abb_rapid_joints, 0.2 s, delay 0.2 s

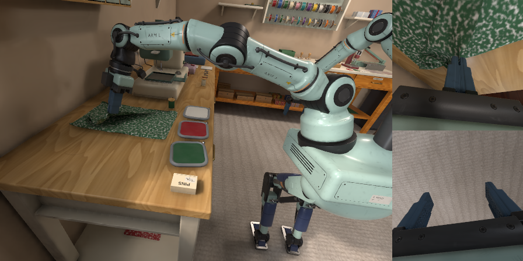R joints -38 52 -23 95 -7 35 28, 363 3 685, 0 0 -100, 0 100 0, 94. L joints -73 -51 -122 38 -55 73 69, -103 826 829, -23 22 -95, -62 -78 -3, 2. Torso joints 241. Camera -610 524 1118, 84 3 -55, 10 -99 9
T_ROB_R: MoveAbsJ [-38.3,51.8,-23.4,95.0,-7.1,34.5,27.5], vmax, fine, tool0;
T_ROB_R: g_MoveTo 94.0;
T_ROB_L: MoveAbsJ [-72.8,-50.7,-122.0,38.5,-55.2,73.4,69.4], vmax, fine, tool0;
T_ROB_L: g_MoveTo 1.7;
Set_torso [240.6];

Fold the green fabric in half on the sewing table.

T_ROB_L: MoveAbsJ [-74.2,-46.5,-119.1,40.4,-58.8,66.8,57.1], vmax, fine, tool0;
T_ROB_L: g_MoveTo 0.0;
